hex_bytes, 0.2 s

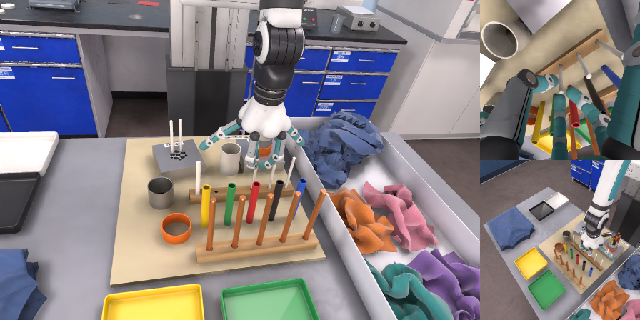R 84 420 521, 0 100 0, 21 0 -98, 18, tips 0 -17 146, 113 -36 129, 10 14 146, -10 14 146, -113 -37 129. Camera 548, 7 63 77, 99 -11 0

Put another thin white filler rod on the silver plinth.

800800800800800800E458008148008008008007F27EA7FC80D7F2800800800800
